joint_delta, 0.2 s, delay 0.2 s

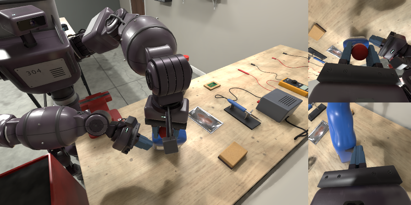R joints 103 16 -75 64 -128 33 -140, 778 246 128, 57 65 -50, 75 -66 0, 0. L joints 126 46 -120 41 132 -87 150, 836 279 242, 0 0 -100, -67 -74 0, 39. Torso joints 176. Camera 1033 133 563, -65 37 -66, 52 86 -3

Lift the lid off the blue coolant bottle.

R500501500502499500501500 L503500502495499492498491
